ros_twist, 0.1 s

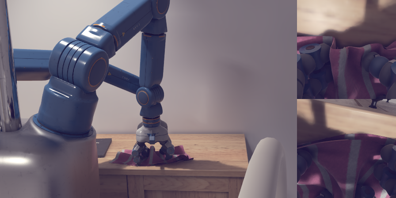R 385 -282 23, 7 1 -100, -13 99 1, 77, tips 0 -52 115, 14 48 117, -15 46 117. L 465 -272 22, 3 -2 -100, 13 -99 2, 32, tips 0 30 114, 15 -25 116, -16 -25 116. Camera -969 -538 496, 96 19 -19, 18 -98 -5

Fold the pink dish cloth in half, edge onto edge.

right_twist: {linear: {x: 0.001, y: 0.000, z: -0.006}, angular: {x: 0.00, y: 0.00, z: 0.00}}
right_gripper: {position: 0.072}
right_thumb: {thumb_x: 0.000, thumb_y: 0.019, thumb_z: 0.005}
right_index: {index_x: 0.003, index_y: -0.067, index_z: 0.005}
right_middle: {middle_x: 0.000, middle_y: -0.032, middle_z: 0.000}
left_twist: {linear: {x: -0.002, y: -0.001, z: 0.004}, angular: {x: 0.00, y: 0.00, z: 0.00}}
left_gripper: {position: 0.036}
left_thumb: {thumb_x: 0.000, thumb_y: 0.000, thumb_z: 0.000}
left_index: {index_x: 0.000, index_y: 0.000, index_z: 0.000}
left_middle: {middle_x: 0.000, middle_y: 0.000, middle_z: 0.000}
